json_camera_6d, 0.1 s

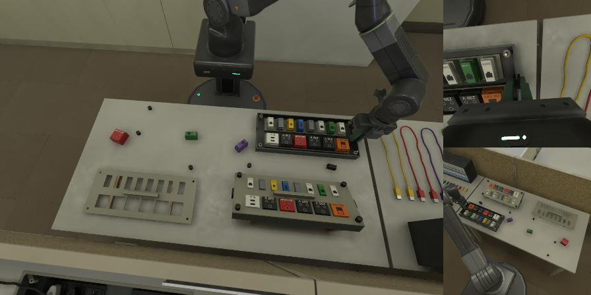R 482 -35 756, 2 42 91, 99 8 -6, 13. Base. Camera 1430, -2 -42 -91
{"arm": {"position": [0.482, -0.035, 0.756], "rotation": [0.101, -0.905, 0.413, 0.995, 0.084, -0.059], "gripper": 0.013}, "base": [0.000, 0.000, 0.000]}

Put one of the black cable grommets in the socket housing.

{"arm": {"position": [0.482, -0.034, 0.756], "rotation": [0.101, -0.905, 0.413, 0.995, 0.084, -0.058], "gripper": 0.028}, "base": [0.000, 0.000, 0.000]}
